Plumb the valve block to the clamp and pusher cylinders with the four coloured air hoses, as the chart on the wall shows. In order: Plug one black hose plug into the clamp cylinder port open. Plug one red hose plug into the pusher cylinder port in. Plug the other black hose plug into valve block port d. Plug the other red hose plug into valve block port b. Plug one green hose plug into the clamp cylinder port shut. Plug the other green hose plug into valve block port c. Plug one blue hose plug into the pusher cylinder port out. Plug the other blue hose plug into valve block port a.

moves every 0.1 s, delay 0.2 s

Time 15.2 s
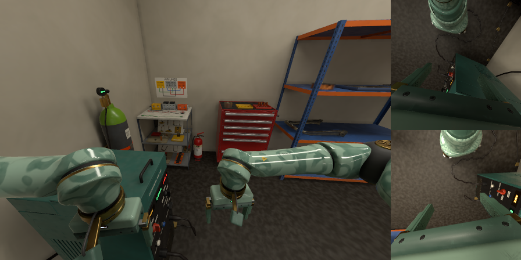C526 R524612317500600500400500490110e594545306 L456596292500600500401500490110e385539280 E494526

hold
B500498500
B501492500
B503485500
R502500500 B504477500
B505470500
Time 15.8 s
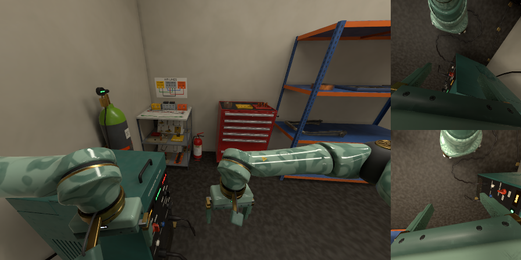C526 R524612317500600500400500490110e594546306 L456596292500600500401500490110e385539280 E495526

B506463500
L501499499 B507456500
B507451500
B508446500
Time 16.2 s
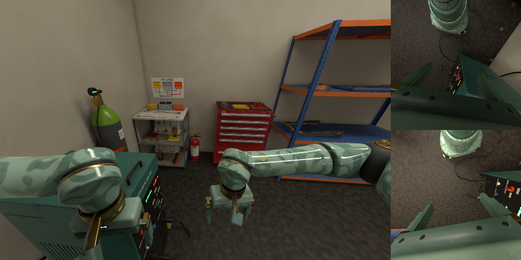C526 R524612317500600500400500490110e592545305 L456596292500600500401500490110e383539279 E495526

B509440500
B510437500
B510435500
B510433500
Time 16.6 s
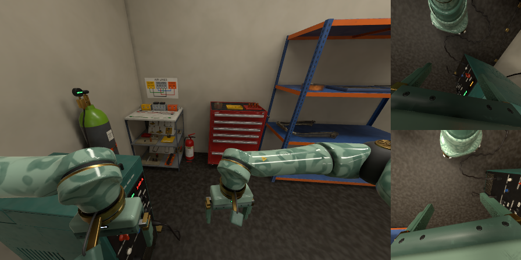C526 R524612317500600500400500490110e591545305 L456596292500600500401500490110e382539279 E495526

B510434500
B511434500
B510435500
B510436499
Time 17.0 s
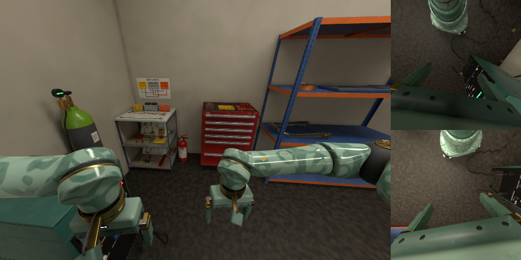C526 R524612317500600500400500490110e591545305 L456596292500600500401500490110e381539279 E494526

B509440499
B509445500
B508449500
B507455500
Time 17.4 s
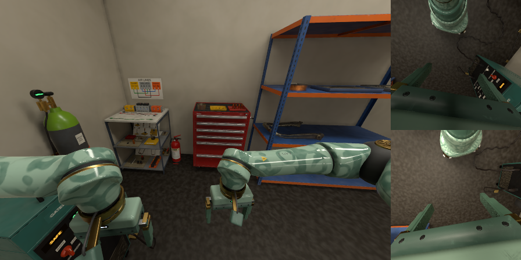C526 R523612317500600500400500490110e591545305 L456596292500600500401500490110e381539279 E494526

B506460500
B505467500
B504474500
B503482500
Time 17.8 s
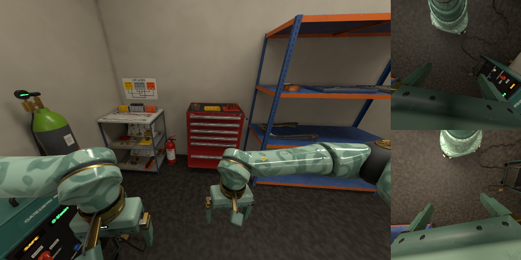C526 R523612317500600500400500490110e592545305 L456595292500600500401500490110e383539279 E494526

B502490500
hold
hold
B501501500
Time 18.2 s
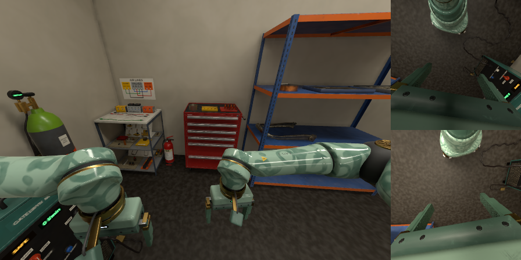C526 R523612317500600500400500490110e594545305 L456596292500600500401500490110e384539280 E494526

B502500501
B504500501
B505500501
B505500501
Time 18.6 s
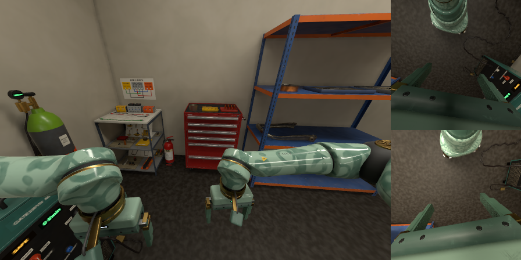C526 R524612317500600500400500490110e594545305 L456596292500600500401500490110e385539280 E495526

B506499501
B507499501
B508499502
B508499502
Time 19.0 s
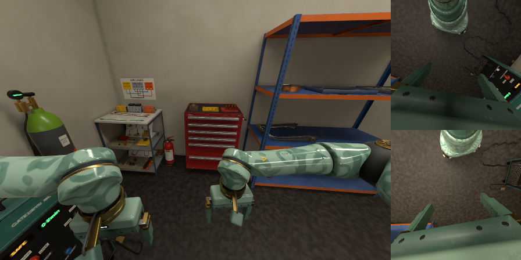C526 R524612317500600500400500490110e594546305 L456596292500600500401500490110e385539280 E495526

B509498502
B511498502
B512499502
B512499502
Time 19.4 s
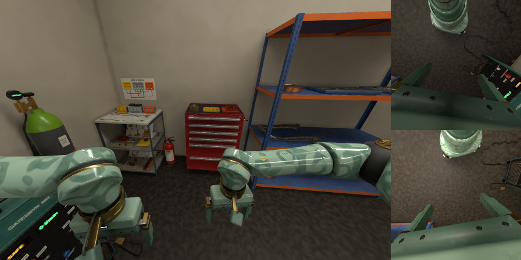C526 R524612317500600500400500490110e594546305 L456596292500600500401500490110e385539280 E495526

B513498503
B514498503
B514498503
B515498503
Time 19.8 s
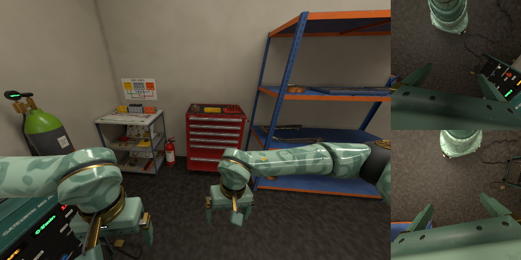C526 R524612317500600500400500490110e594545305 L456596292500600500401500490110e385539279 E495526

B516498503
B517498503
B518497504
B519497504
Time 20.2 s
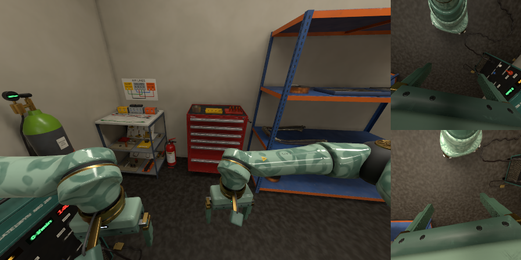C526 R524612317500600500400500490110e594545305 L456596292500600500401500490110e385539279 E494526

B519497504
B520498504
B521498504
B521497504
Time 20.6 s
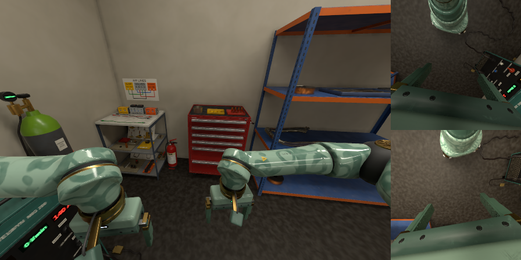C526 R524612317500600500400500490110e594545304 L456596292500600500401500490110e385539279 E494526

B522497504
B523497505
B523497505
B523497505
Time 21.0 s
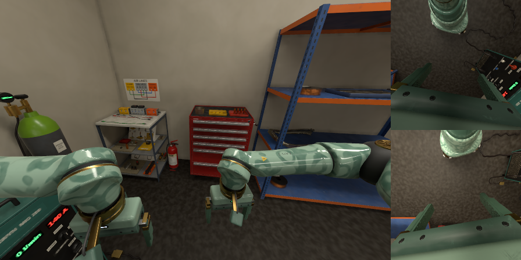C526 R523612317500600500400500490110e594546304 L456595292500600500401500490110e385539279 E494526

B524497505
B525496505
B526496505
B526497505
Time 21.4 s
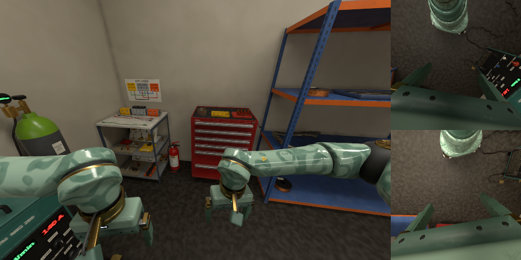C526 R524612317500600500400500490110e594545304 L456596292500600500401500490110e385539279 E494526

B526497505
B527496505
B528496506
B528496506
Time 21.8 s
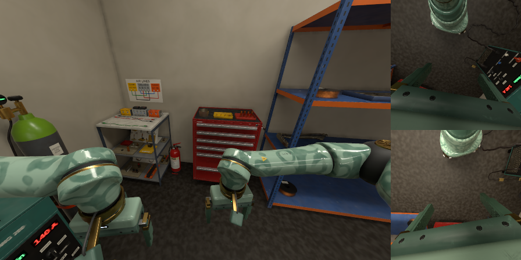C526 R524612317500600500400500490110e594545304 L456596292500600500401500490110e385539279 E494526

B528496506
B528497505
B529497505
B530496506
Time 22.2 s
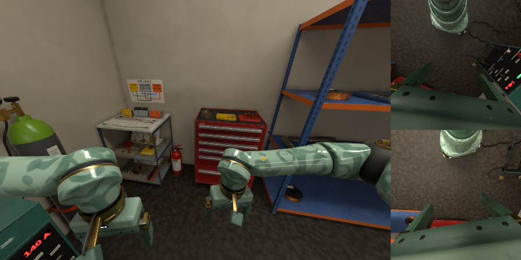C526 R524612317500600500400500490110e594545304 L456596292500600500401500490110e385539279 E494526

B530496506
B530496506
B530496506
B531496507
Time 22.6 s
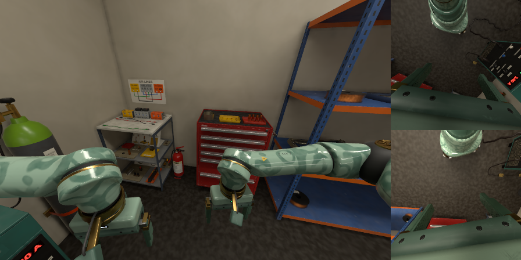C526 R524612317500600500400500490110e594545304 L456596292500600500401500490110e385539278 E494526

B531496506
B530496506
B531496506
B532496506
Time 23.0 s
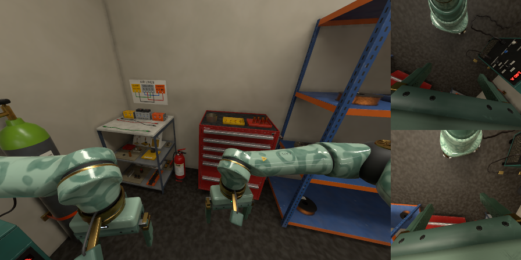C526 R524612317500600500400500490110e594545304 L456596292500600500401500490110e385539278 E494526

B531496506
B531495507
B531495507
B531496506
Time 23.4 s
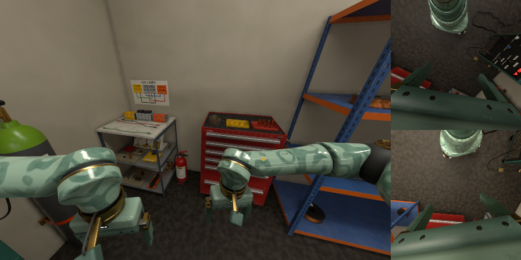C526 R524612317500600500400500490110e594545303 L456596292500600500401500490110e385539278 E494526

B532496506
B531496506
B531496506
B531496506
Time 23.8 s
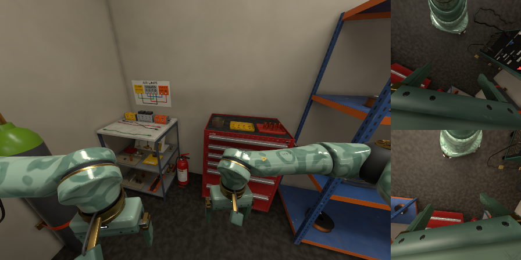C526 R524612317500600500400500490110e594545304 L456596292500600500401500490110e385539278 E494526

B532496507
B531496506
B531496506
B530496506
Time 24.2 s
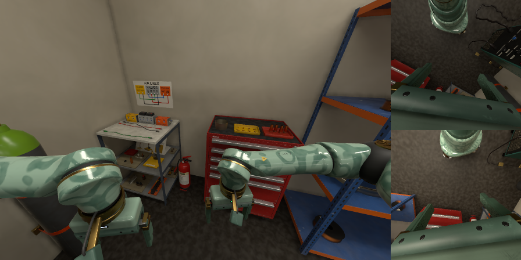C526 R524612317500600500400500490110e594545305 L456596292500600500401500490110e385539280 E494526

B530496506
B531496506
B531496506
B529496506
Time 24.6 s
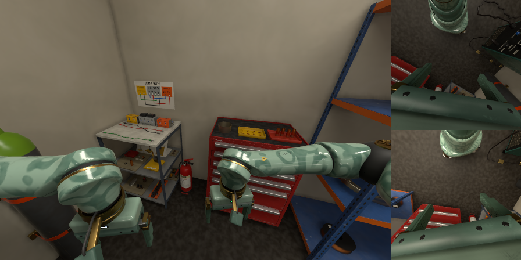C526 R524612317500600500400500490110e594545304 L456596292500600500401500490110e385539279 E494526

B529496506
B529496506
B529496506
B529496506
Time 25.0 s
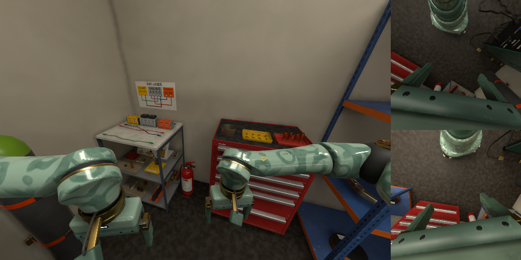C526 R524612317500600500400500490110e594546304 L456596292500600500401500490110e385539279 E494526

B528496506
B527497506
B527497505
B527496505
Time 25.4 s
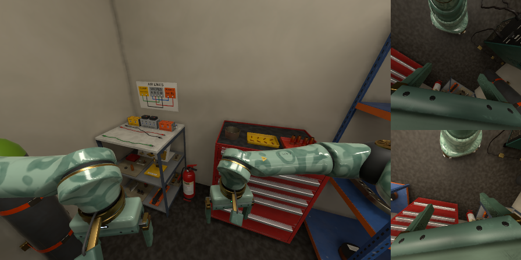C526 R524612317500600500400500490110e594545304 L456596292500600500401500490110e385539278 E494526

B526496505
B525497505
B525497505
B525497505
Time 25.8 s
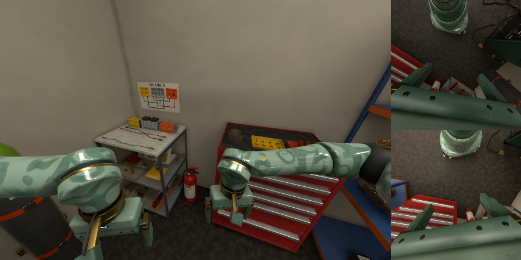C526 R524612317500600500400500490110e594545304 L456596292500600500401500490110e385539278 E494526

B524497505
B523497505
B523497505
B522497504
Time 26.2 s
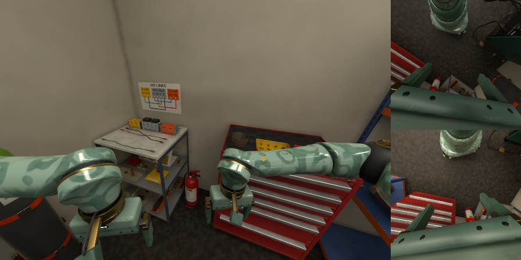C526 R524612317500600500400500490110e594545304 L456596292500600500401500490110e385539279 E494526

B521497504
B521497504
B520497504
B519497504
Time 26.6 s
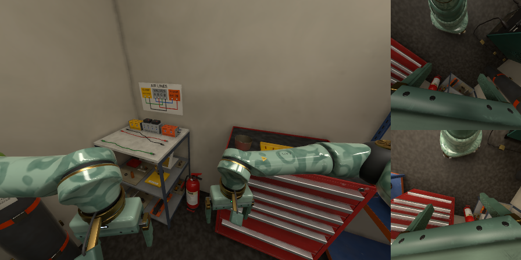C526 R524612317500600500400500490110e594545304 L456596292500600500401500490110e385539279 E494526

B519498504
B518498504
B517498503
B516498503
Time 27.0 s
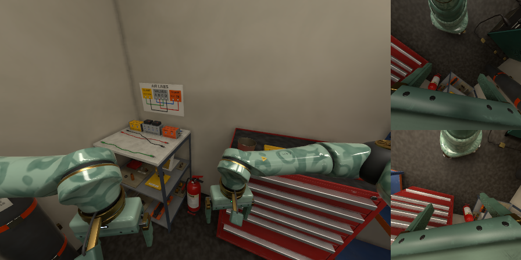C526 R524612317500600500400500490110e594545305 L456596292500600500401500490110e385539279 E494526

B515498503
B515498503
B514498503
B513498503
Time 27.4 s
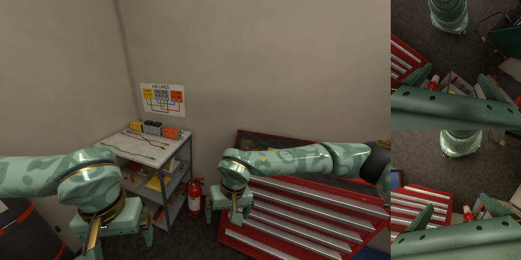C526 R524612317500600500400500490110e594545305 L456596292500600500401500490110e385539279 E494526

B512498502
B512498502
B510499502
B509499502
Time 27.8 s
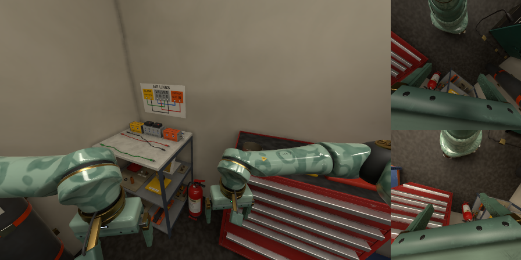C526 R524612317500600500400500490110e594545305 L456596292500600500401500490110e385539279 E494526

B509499502
B508499502
B507499501
B506499501
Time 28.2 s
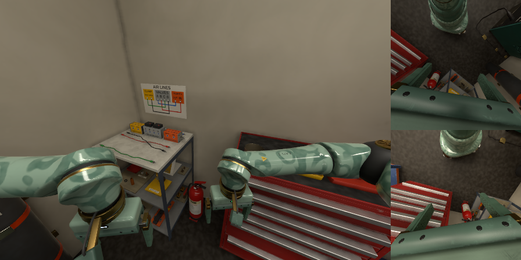C526 R524612317500600500400500490110e594545305 L456596292500600500401500490110e385539280 E494526

B506499501
B505499501
B503500501
B502500501
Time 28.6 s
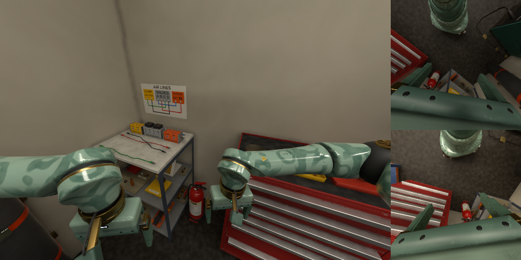C526 R524612317500600500400500490110e594545305 L456596292500600500401500490110e385539280 E494526

hold
B501500500
hold
hold
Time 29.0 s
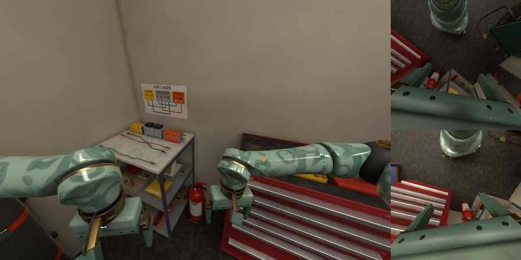C526 R524612317500600500400500490110e594545306 L456596292500600500401500490110e385539280 E494526

hold
hold
hold
hold
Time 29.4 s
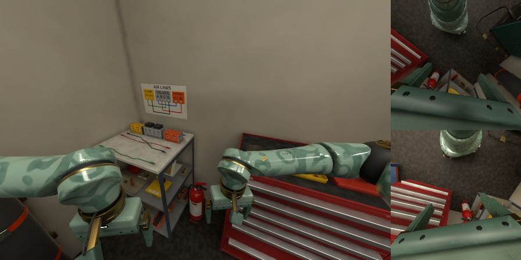C526 R524612317500600500400500490110e594545306 L456596292500600500401500490110e385539280 E494526

L501500499
L503500497499499498500
L506501495497498496500e499502499
L510501492495496494500e498503499
L514501490493494491500e498505498
L519500487490493489500e497507499
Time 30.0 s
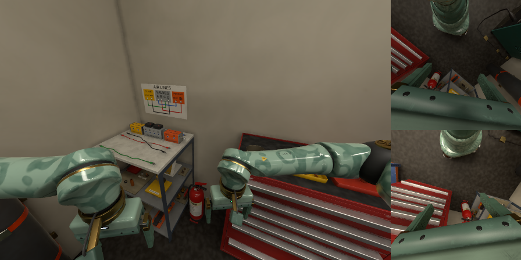C526 R524612317500600500400500490110e594545306 L458596291503600498401503488110e385540280 E494526

L522498485488491486500e496508497
L527496483486488484500e495510496
L531491483483485482500e495510496
L534486482480482481500e493512495
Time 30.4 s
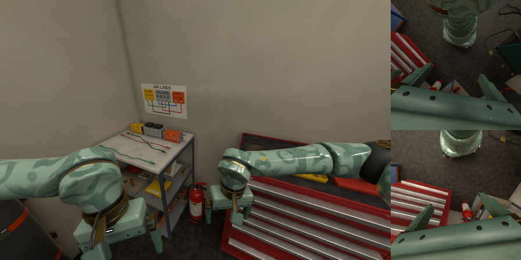C526 R524612317500600500400500490110e594545306 L465596286519597486404515477110e384542279 E494526

L535480486477479479500e493514494
L537473491474476478500e493514493
L537467497470473477500e493516492
L535460506467471477500e493515492
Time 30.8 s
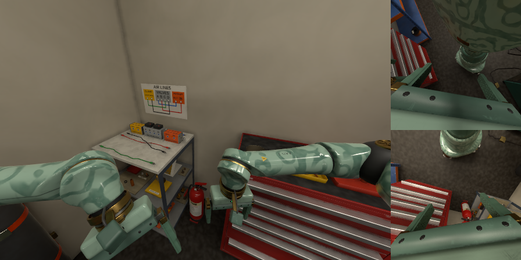C526 R524612317500600500400500490110e594545306 L479590279549582470420529448110e382546278 E494526

L531457517463468477500e493517491
L524456530459466478500e493518490
L516457543456464478500e493517489
L507464554453463479500e494516489
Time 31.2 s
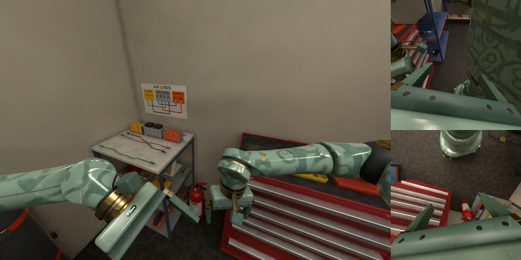C526 R524612317500600500400500490110e594545306 L494575282584544468459514410110e379552275 E494526

L497471565450463479500e495515490
L488481570449464480500
L481493573447464481500
L474504570448465481500
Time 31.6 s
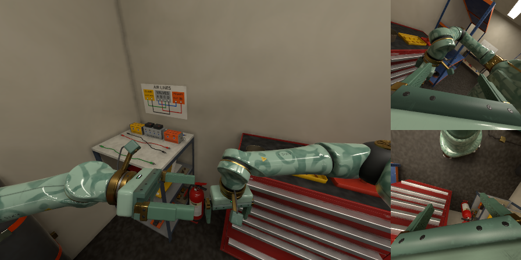C526 R524613317500600500400500490110e594546306 L497560304600505502504455411110e377558271 E494526

L469517564448466482500
L464530558447467482500
L461541548449467483500e501509499
L459549536450468484500e501511499
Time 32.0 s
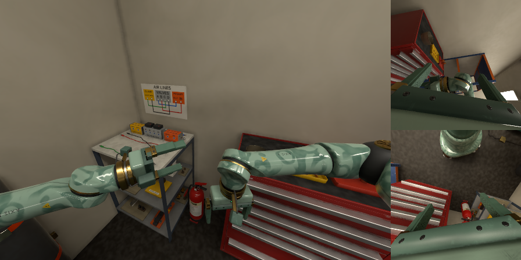C526 R524612317500600500400500490110e594546306 L487561333586500551515404476110e377561270 E494526

L461553522452469486500e501508500
L465553510455471489500e502504501
L470549500458472490500e504502503
L476544492461474492500e504501505
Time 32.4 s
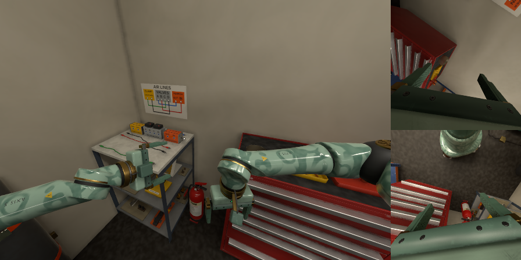C526 R524612317500600500400500490110e594545306 L471580349559531574485413547110e377564269 E494526

L481539486465477494500e505501506
L485532482468479496500e505500507
L487527478470481497500e505499507
L490521477474483498500e504499506
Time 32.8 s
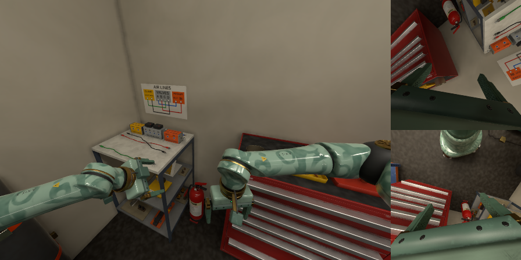C526 R524612317500600500400500490110e594546306 L460599347539565565452453575110e378565271 E494526

L492517478477485499500e504499505
L493513480480488500500e504499505
L494510481483490501500e504499504
L496507484487492501500e503500504
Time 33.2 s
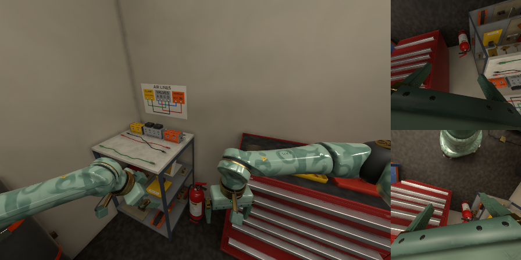C526 R524612317500600500400500490110e594545306 L455609338528585545432485572110e380565273 E494526

L497504487490494501500e502500503
L498503491492497501500
L499500495496498501500
hold
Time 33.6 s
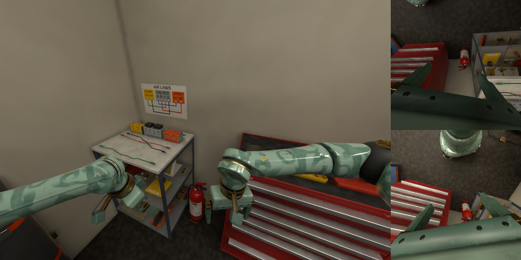C526 R524612317500600500400500490110e594545306 L453613331523593530424498565110e381565274 E494526

L500500499
hold
hold
hold
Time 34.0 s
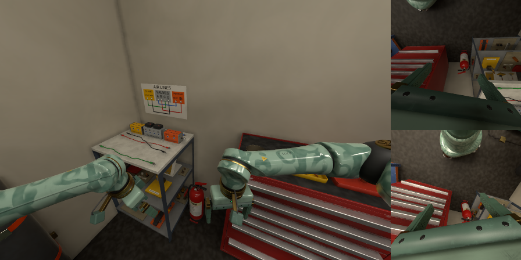C526 R524612317500600500400500490110e594545306 L453613330521594527422500563110e381565274 E494526

B501501499
B503503498
B506505496
B508507493
B510509491
